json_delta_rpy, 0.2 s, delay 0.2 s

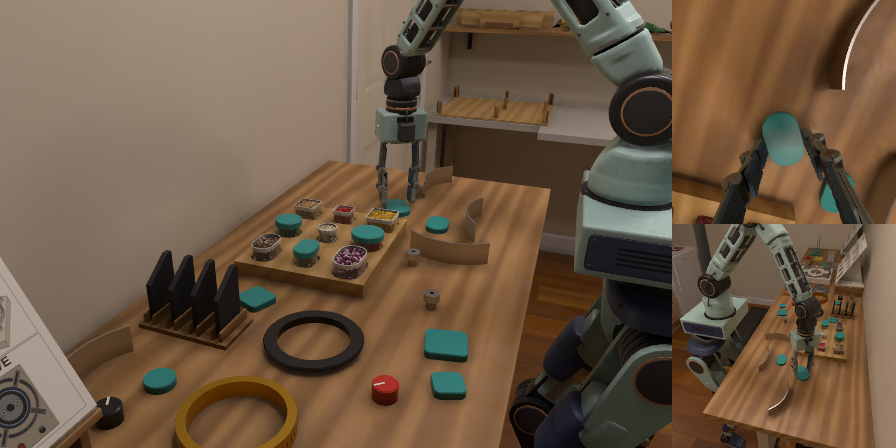R 462 -152 40, 0 0 -100, -84 -54 0, 50. Base. Camera 149 1008 496, 33 -85 -41, -93 -37 0

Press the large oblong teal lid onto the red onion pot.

{"arm": {"position": {"x": 0.7, "y": 0.9, "z": -3.1}, "grip": 0.48}}
